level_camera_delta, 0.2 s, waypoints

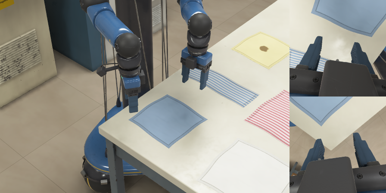R -72 1027 1203, 0 100 0, 22 0 -98, 60. L 144 1042 1323, -5 100 -6, -82 0 58, 60. Camera 2015, -2 64 77, 100 3 0

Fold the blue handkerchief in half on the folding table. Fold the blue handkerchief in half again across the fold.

R534514502500464500500 L473504495499513500500
